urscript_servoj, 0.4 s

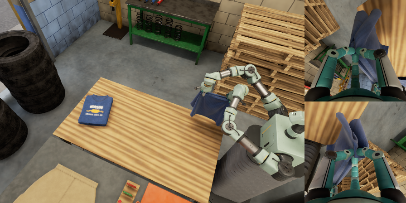R joints 123 29 -126 77 -106 109 -89, 574 -299 436, 0 -28 -96, 1 -96 28, 4, tips 0 -10 143, 9 5 143, -9 4 142. L joints 90 -23 -65 78 -138 114 152, 357 -300 435, 0 -38 -93, 0 93 -38, 3, tips 0 10 142, 8 -4 143, -8 -4 143. Torso joints 506. Base. Camera 681 802 1604, 18 -58 -80, -94 -34 4
servoj([2.1466, 0.5055, -2.2017, 1.3389, -1.8498, 1.9068, -1.5480]) # right
rq_move(248) # right
set_thumb([0.000, -0.010, 0.143]) # right
set_index([0.009, 0.005, 0.143]) # right
set_middle([-0.009, 0.004, 0.142]) # right
servoj([1.5660, -0.4093, -1.1278, 1.3648, -2.4035, 1.9863, 2.6516]) # left
rq_move(250) # left
set_thumb([0.000, 0.010, 0.142]) # left
set_index([0.008, -0.004, 0.143]) # left
set_middle([-0.008, -0.004, 0.143]) # left
set_torso([0.506])
set_base([0.000, 0.000, 0.0000])

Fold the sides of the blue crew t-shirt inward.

servoj([2.1438, 0.5059, -2.2035, 1.3379, -1.8483, 1.9046, -1.5396]) # right
rq_move(205) # right
set_thumb([0.000, 0.014, 0.126]) # right
set_index([-0.023, -0.013, 0.113]) # right
set_middle([0.022, -0.013, 0.114]) # right
servoj([1.5665, -0.4059, -1.1343, 1.3662, -2.3940, 1.9767, 2.6558]) # left
rq_move(207) # left
set_thumb([0.000, -0.014, 0.126]) # left
set_index([-0.022, 0.012, 0.114]) # left
set_middle([0.022, 0.013, 0.114]) # left
set_torso([0.496])
set_base([0.000, 0.000, 0.0001])
